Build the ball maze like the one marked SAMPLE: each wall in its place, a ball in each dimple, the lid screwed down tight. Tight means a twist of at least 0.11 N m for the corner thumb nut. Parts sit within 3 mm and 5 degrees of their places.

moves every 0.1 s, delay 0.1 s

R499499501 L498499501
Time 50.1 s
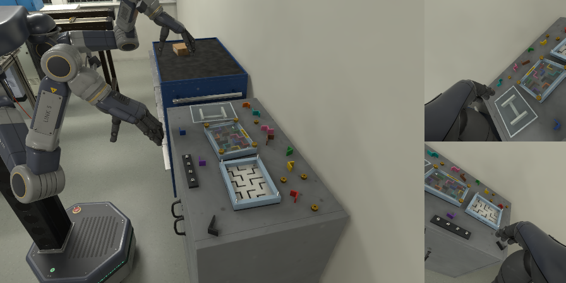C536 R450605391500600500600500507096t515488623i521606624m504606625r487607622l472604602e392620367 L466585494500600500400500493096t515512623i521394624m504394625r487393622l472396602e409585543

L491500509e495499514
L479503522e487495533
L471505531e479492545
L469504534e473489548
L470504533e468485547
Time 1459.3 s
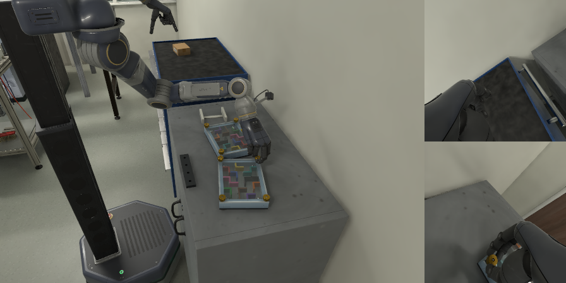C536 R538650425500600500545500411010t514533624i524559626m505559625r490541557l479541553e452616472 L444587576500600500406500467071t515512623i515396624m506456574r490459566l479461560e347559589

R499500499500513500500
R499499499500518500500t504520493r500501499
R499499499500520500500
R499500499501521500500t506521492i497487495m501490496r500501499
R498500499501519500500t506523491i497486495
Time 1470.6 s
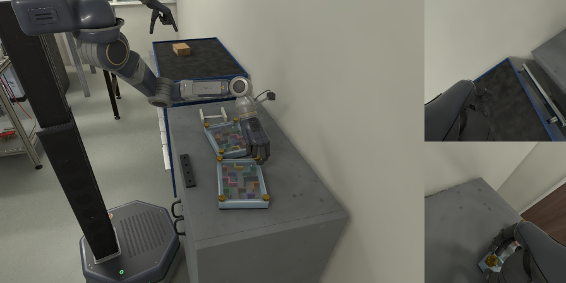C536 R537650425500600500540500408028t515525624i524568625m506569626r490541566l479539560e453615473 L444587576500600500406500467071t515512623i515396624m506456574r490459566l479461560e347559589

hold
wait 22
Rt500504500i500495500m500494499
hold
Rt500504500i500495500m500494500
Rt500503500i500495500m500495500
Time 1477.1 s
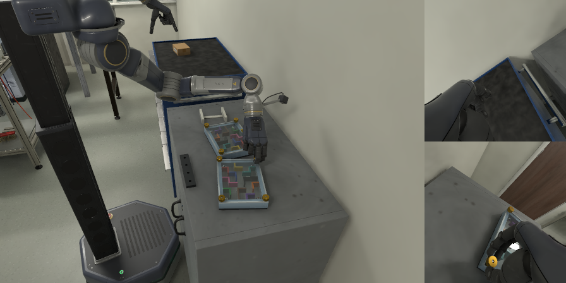C536 R537650425500600500505500400017t514529624i524560625m506563626r490543556l478542551e460610474 L444587576500600500406500467071t515512623i515396624m506456574r490459566l479461560e347559589

Rt501496500r500499504l500499503
Rt501498500r500498507l501498505
Rr500499504l501499502
Rr500501503l500500502
Rr500500502l501499503
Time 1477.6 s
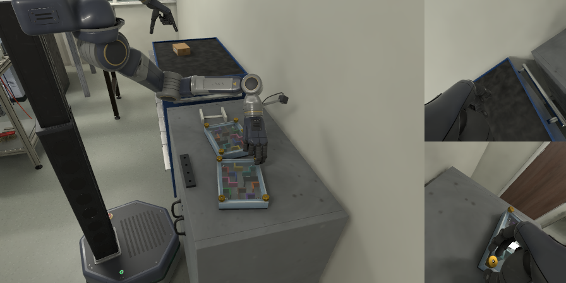C536 R537650425500600500505500400028t515525624i524568625m506568626r490541562l478540555e460610474 L444587576500600500406500467071t515512623i515396624m506456574r490459566l479461560e347559589

hold
Rr500500502l501499503
Rr500500502
Rr500499501l500500501
Rr500499501
R499500499
hold
hold
R500500499
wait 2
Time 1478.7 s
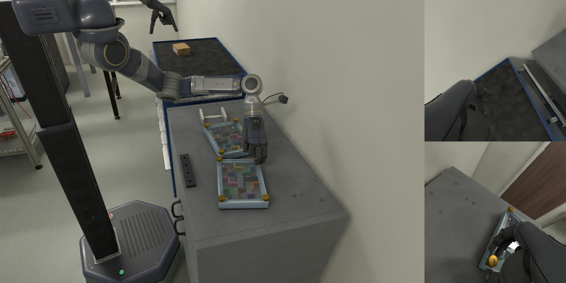C536 R537650425500600500506500400028t515525624i524568625m506568626r490540566l479539559e460610474 L444587576500600500406500467071t515512623i515396624m506456574r490459566l479461560e347559589

R499500499
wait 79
R499496499
R499492499
R499487499
R498484498500499500500t500498500i500502500m500502499
R493485498500494500500e495498506
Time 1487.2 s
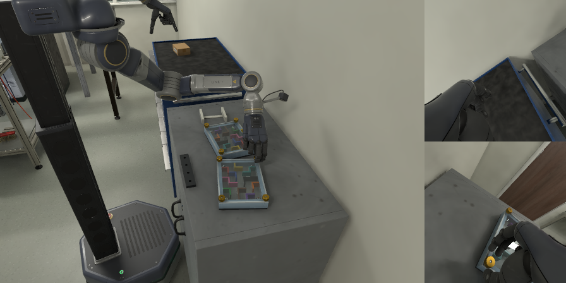C536 R537646425500600500506500400028t515525624i524568625m506568626r490540566l479539559e461608475 L444587576500600500406500467071t515512623i515396624m506456574r490459566l479461560e347559589

R488489499500488500500m500502500
R483494499500485500500
R482497499500484500500
R482498498500484500500
R483499498500483500500
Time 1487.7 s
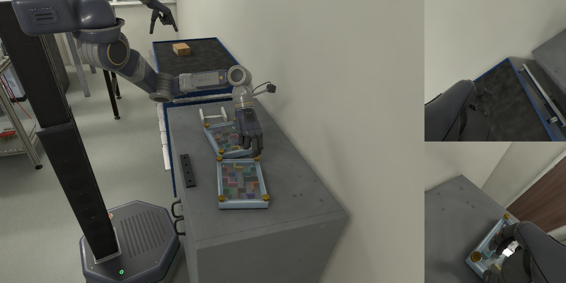C536 R531642425500600500527500404032t515523624i524570625m506570625r490540566l479539559e452613476 L444587576500600500406500467071t515512623i515396624m506456574r490459566l479461560e347559589

R483500499501483501500
R482500499501483501500
R482500498500483500500
R483500498500484500500
R484500498500484500500e479511486
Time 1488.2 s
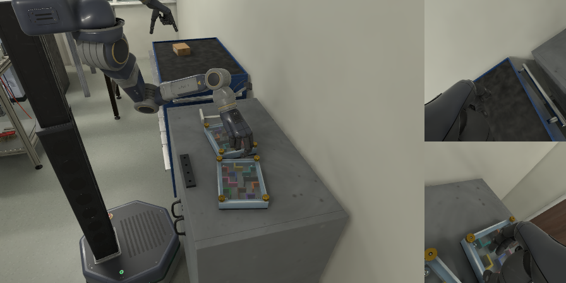C536 R520642425500600500559500419032t515523624i524570625m506570625r490540566l479539559e436623469 L444587576500600500406500467071t515512623i515396624m506456574r490459566l479461560e347559589

R483500498500484500500
R482500499500483500500
R482501498501483500500
R482501498501483501500
R482502498500484501500
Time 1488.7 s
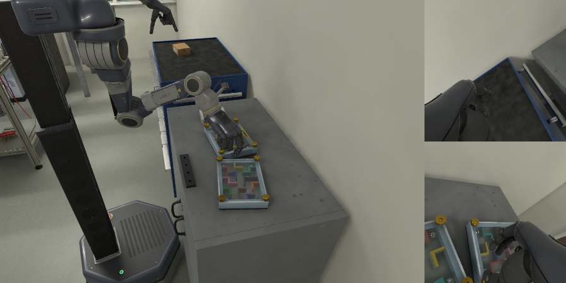C536 R512642425500600500580499439032t515523624i524570625m506570625r490540566l479539559e425628459 L444587576500600500406500467071t515512623i515396624m506456574r490459566l479461560e347558589

R484505499500485500500
R487507499501487500500
R491506498501493500500
R496503498500498500500
hold
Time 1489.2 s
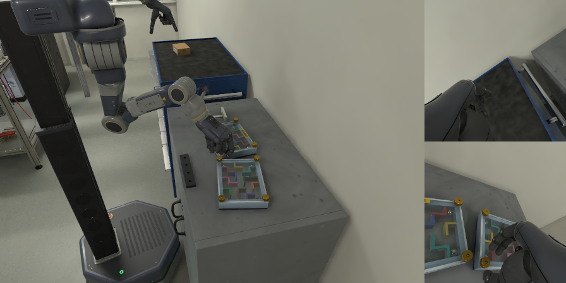C536 R505644425500600500592500461032t515523624i524570625m506570625r490540566l479539559e415629455 L444587576500600500406500467071t515512623i515396624m506456574r490459566l479461560e347558589

hold
hold
hold
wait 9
R501503499
R501507499t500501500m500499500
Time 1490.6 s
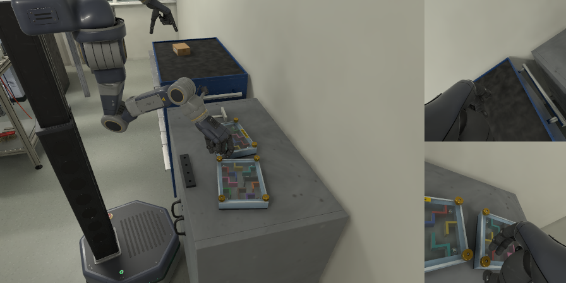C536 R505644425500600500592500461032t515523624i524570625m506570625r490540566l479539559e415629455 L444587576500600500406500467071t515512623i515396624m506456574r490459566l479461560e347558589

R501509499t501505499i499498500m500497499r500500499l500500499
R501509499t500503500m500498500r501500500l500501500
R500508499t500505499i499497499m500497499r500500499
R499507499t500499501i500499500m500499500r500500501l500500501
R500505498t500504499i500498499m500497499r500500499l500500499
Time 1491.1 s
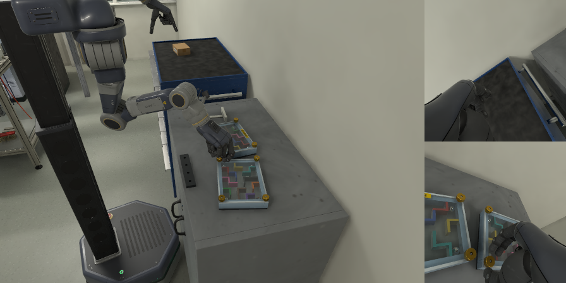C536 R505649425500600500592500461025t515528624i523567625m506567625r490540566l479540559e413627458 L444587576500600500406500467071t515512623i515396624m506456574r490459566l479461560e347558589

Rt500498501i501500501m500501501r500500501l500499500
hold
Rl500500501
R499500499
hold
hold
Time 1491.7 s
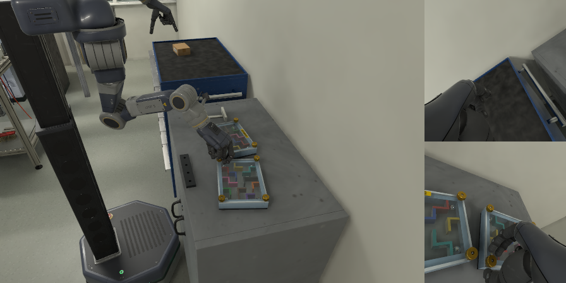C536 R505650424500600500592500461027t515526625i524567626m506568626r490540567l479539560e413627458 L444587576500600500406500467071t515512623i515396624m506456574r490459566l479461560e347558589

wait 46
R499500499
hold
hold
hold
Rt500506500i500494500m500494500
hold
Rt500506500i500494500m500494500
Rt500505500i500494500m500494500
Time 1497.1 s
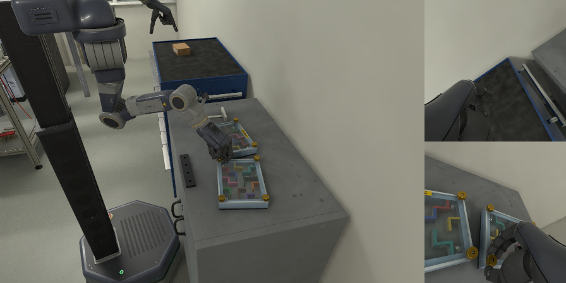C536 R505650425500600500592500461017t515530625i524562626m506563626r490540567l479539560e413627458 L444587576500600500406500467071t515512623i515396624m506456574r490459566l479461560e347558589

Rt500500499i500494500m500494500
Rt500503499i499497499m500498499
Rt501515495i498493497m500494496r500500498l500500498
Rt503527490i497488495m499489494r500500497l501500497
Rt504532487i497485494m499486493r500500497
Rr500500497l501501497
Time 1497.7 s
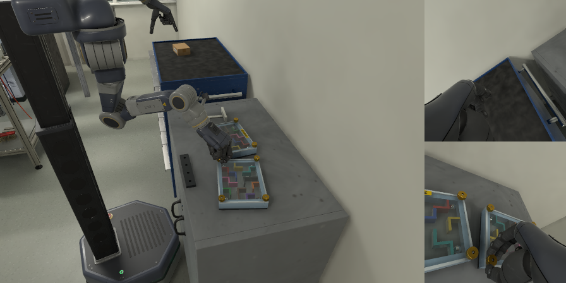C536 R505650425500600500592500461011t514533624i524559626m506559625r490540564l479539558e413627458 L444587576500600500406500467071t515512623i515396624m506456574r490459566l479461560e347558589

R500500499i497484493r500500497
Rr500500497l500500498
Rr500500497l500500498
hold
Ri496485494r500501497l500501498
hold
R500500499500501500500
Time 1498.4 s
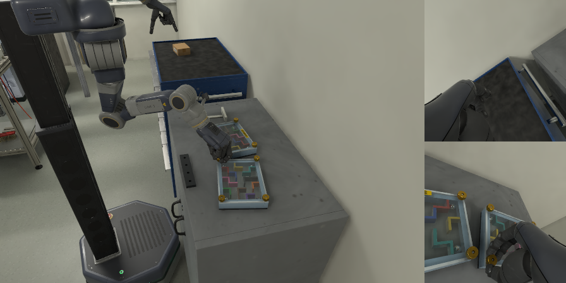C536 R505650425500600500592500461010t514534624i525558625m506558625r490540559l479540553e413627458 L444587576500600500406500467071t515512623i515396624m506456574r490459566l479461560e347558589

R500500499500505500500t505530487r500501498l500501498
R500500499500511500500e501498504
R500500499500516500500e502497508
R500500499500519500500r499501499e505495512
R500500499500521500500e507494514
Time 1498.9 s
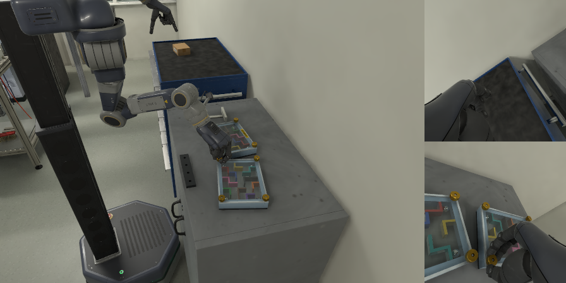C536 R505650425500600500585500448010t512534624i524559625m506558625r490542556l478542551e413626461 L444587576500600500406500467071t515512623i515396624m506456574r490459566l479461560e347558589

R500499498500520500500t509530487
R500500498500516500500
R499500498500511500500t511530487m499486493r500501500
R499500498500506500500
hold
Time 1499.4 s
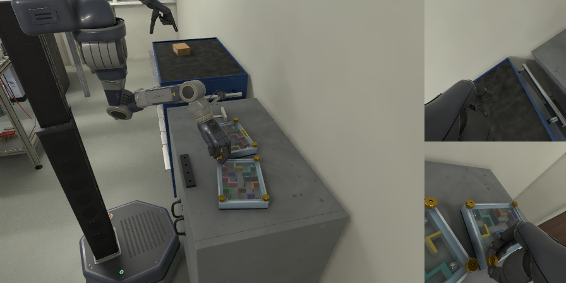C536 R505650425500600500564500423009t510534624i524558625m506559625r490543556l478542551e417623468 L444587576500600500406500467071t515512623i515396624m506456574r490459566l479461560e347558589

Rt512530487
hold
hold
Rt512530486
hold
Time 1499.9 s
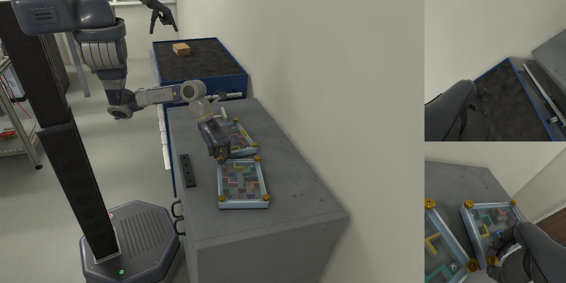C536 R505650425500600500563500423009t515534624i524558625m505559625r490543556l478542551e417623468 L444587576500600500406500467071t515512623i515396624m506456574r490459566l479461560e347558589

Rt504517494i498492497m500492497
Rt498501500i500499500m500499500
Rt498498500i500501500m500501500
Rt498498500i500503500m500503500
Rt499497500i500504500m500504500
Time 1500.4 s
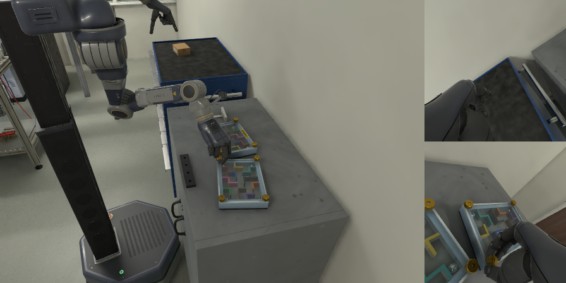C536 R505650425500600500563500423013t516532625i525559626m505560626r490543556l478542551e417623468 L444587576500600500406500467071t515512623i515396624m506456574r490459566l479461560e347558589

Rt499494500i500507500m500507500r500499502l500499501
Rt500493500i499507500r500497503l500499504
Rt500496500m501504500r500498506l500499503
Rt500499500r500500504l501499505
Rt500501500r500500503l500500503
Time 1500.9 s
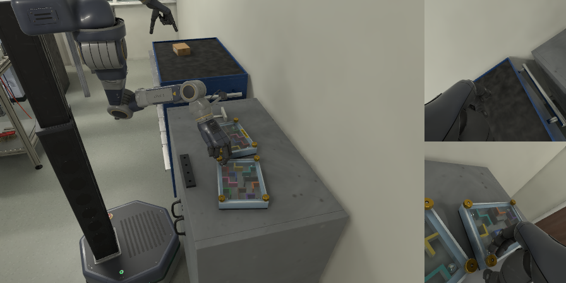C536 R505650424500600500563500422028t515524625i524567625m505568625r490540560l478540554e417623468 L444587576500600500406500467071t515512623i515396624m506456574r490459566l479461560e347558589

Rr500500502l500500503
Rr500500502
Rr500500502l500500502
Rr500500502
Rr500500502
Rl501499501
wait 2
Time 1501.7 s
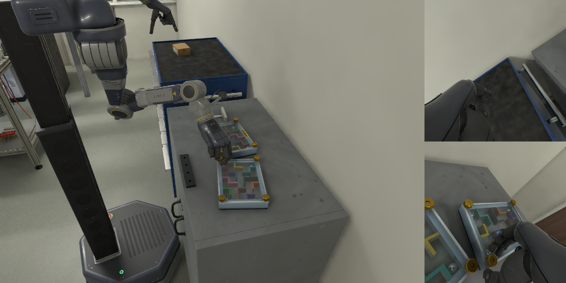C536 R505650425500600500563500422028t515525625i524568625m506568625r490541566l479539560e417623468 L444587576500600500406500467071t515512623i515396624m506456574r490459566l479461560e347558589

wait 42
R499496499
R499492499
R499487499
R500483496t500498500i500502500m500502500
R501485484501496500500
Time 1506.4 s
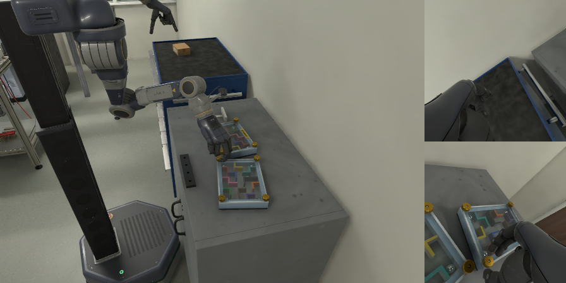C536 R505646425500600499563500422028t515525625i524568625m506568625r490541566l479539560e418623468 L444587576500600500406500467071t515512623i515396624m506456574r490459566l479461560e347558589

R501489470501491500500
R499494460500488500500
R499497455500487500500
R499499455500487499500e516517464
R500501457500488499500e512516458
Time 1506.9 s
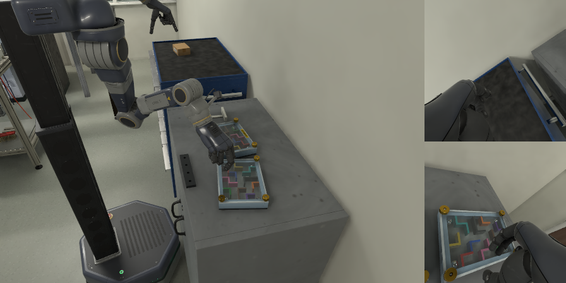C536 R505642404500600500578500437032t515523625i524570625m506570625r490541566l479539560e429630456 L444587576500600500406500467071t515512623i515396624m506456574r490459566l479461560e347559589

R501500462500489500500e510512460
R500500467500490500500e518504480
R499501469500491499500e528498497
R500504467500491499500e530497496
R500506468500492500500e527497491
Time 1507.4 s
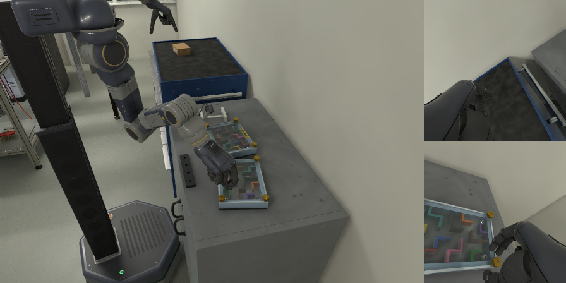C536 R506643386500600500589500454032t515523625i524570625m506570625r490541566l479539560e441632445 L444587576500600500406500467071t515512623i515396624m506456574r490459566l479461560e347559589

R499505479500495500500e515498494
Re503500498
hold
hold
R499499499
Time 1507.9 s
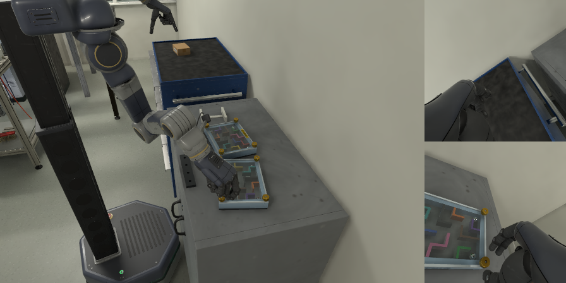C536 R505644381500600500591500458032t515523625i524570625m506570625r490541566l479539560e445632443 L444587576500600500406500467071t515512623i515396624m506456574r490459566l479461560e347559589

hold
hold
hold
hold
hold
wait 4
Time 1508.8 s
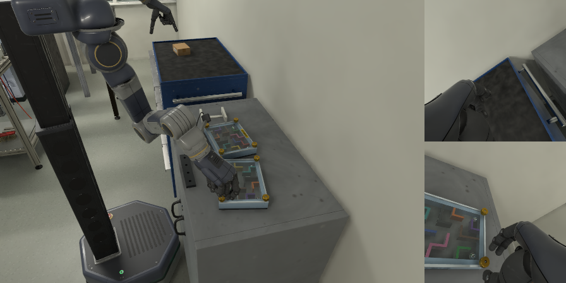C536 R505644380499600500591500458032t515523625i524570625m506570625r490541566l479539560e445632443 L444587576500600500406500467071t515512623i515396624m506456574r490459566l479461560e347559589

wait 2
R500504500
R500508500t500501500i500499500m500499500
R500509500
R500509499t500502500
R499509499t500506499i500498499m500498499l500500499
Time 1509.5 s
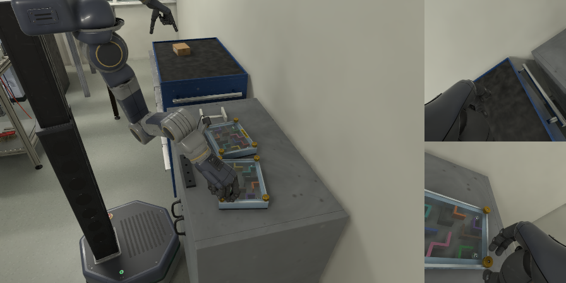C536 R506648381499600500591501458030t515524625i524569625m506569625r490541566l479539560e441633443 L444587576500600500406500467071t515512623i515396624m506456574r490459566l479461560e347559589

R499507500t500501500i500499500m500499500l501500500
R499505500i500499500m500499500l500500501
R500503500l500500501
hold
Rr500499500
